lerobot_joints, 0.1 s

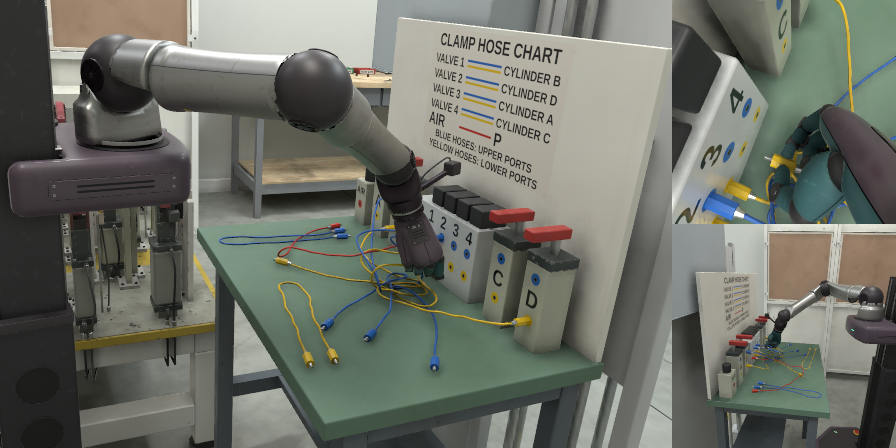R joints 61 87 64 96 67 -53 -23, 599 -139 917, 50 45 -74, -7 -83 -55, 1, tips 18 35 106, 18 57 109, 6 45 63, -10 43 56, -22 42 51. Torso joints 847. Base. Camera -162 -1027 1393, 49 81 -33, 86 -50 7
{"j1.pos": 61.4, "j2.pos": 86.8, "j3.pos": 64.1, "j4.pos": 96.0, "j5.pos": 67.5, "j6.pos": -53.0, "j7.pos": -23.4, "grip.pos": 1, "thumb_x.pos": 17.8, "thumb_y.pos": 34.9, "thumb_z.pos": 106.4, "index_x.pos": 18.3, "index_y.pos": 56.8, "index_z.pos": 108.7, "middle_x.pos": 6.4, "middle_y.pos": 44.9, "middle_z.pos": 62.8, "ring_x.pos": -10.4, "ring_y.pos": 42.9, "ring_z.pos": 56.0, "little_x.pos": -22.0, "little_y.pos": 41.6, "little_z.pos": 50.6, "t1.pos": 847.0, "forward.pos": 0.0, "left.pos": 0.0, "turn_left.pos": 0.0}

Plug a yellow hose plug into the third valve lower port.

{"j1.pos": 60.1, "j2.pos": 88.8, "j3.pos": 63.6, "j4.pos": 93.3, "j5.pos": 67.6, "j6.pos": -51.9, "j7.pos": -22.9, "grip.pos": 0, "thumb_x.pos": 21.8, "thumb_y.pos": 61.4, "thumb_z.pos": 87.3, "index_x.pos": 25.5, "index_y.pos": 30.5, "index_z.pos": 86.6, "middle_x.pos": 6.4, "middle_y.pos": 44.6, "middle_z.pos": 62.9, "ring_x.pos": -10.6, "ring_y.pos": 43.1, "ring_z.pos": 56.0, "little_x.pos": -21.5, "little_y.pos": 41.2, "little_z.pos": 50.8, "t1.pos": 847.0, "forward.pos": 0.1, "left.pos": 0.0, "turn_left.pos": 0.0}
